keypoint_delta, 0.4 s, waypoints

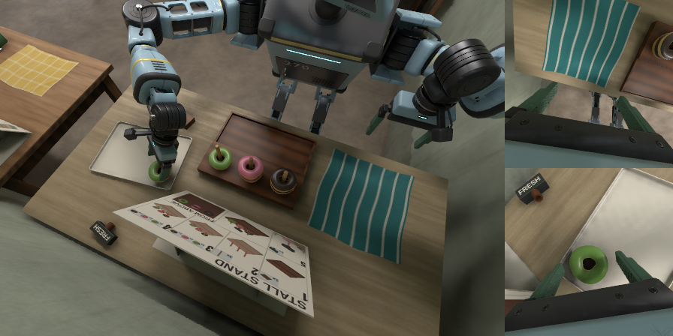R -305 657 317, -43 87 -25, -50 0 87, 95. L 363 484 315, 0 100 0, -94 0 34, 110. Base. Camera 1509, 0 91 42, 100 0 0

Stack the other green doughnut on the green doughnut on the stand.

R500530499501499499501499499 L500500500
